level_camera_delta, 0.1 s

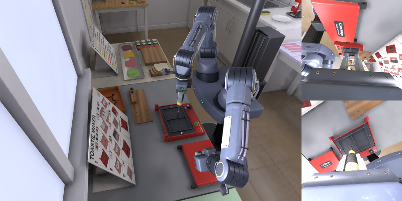R 142 640 699, 0 100 1, 17 -1 99, 29. L 197 684 403, -14 71 69, -98 0 -20, 18. Base. Camera 1691, -1 69 73, 100 1 0

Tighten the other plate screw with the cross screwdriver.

R507499471500500500471 L500500500 B500500500
